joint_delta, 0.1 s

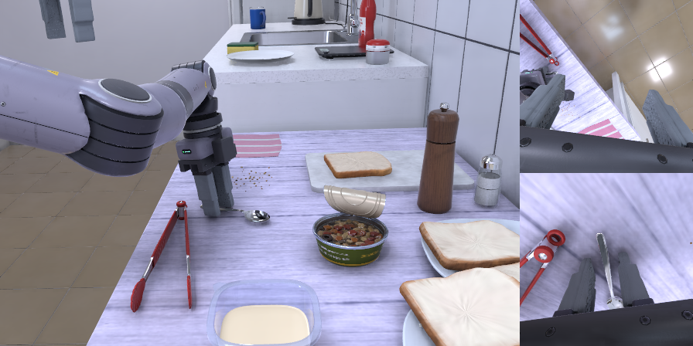R joints 63 30 -69 76 57 -94 116, 528 -244 15, 4 -16 -99, 97 25 0, 30. L joints 101 -6 -70 73 95 -111 81, 399 -59 302, 0 0 -100, 0 100 0, 94. Torso joints 325. Camera 62 -844 363, 64 68 -36, 72 -69 -3

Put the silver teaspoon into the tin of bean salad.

R498497499495498504499500 L500500500499500500499500
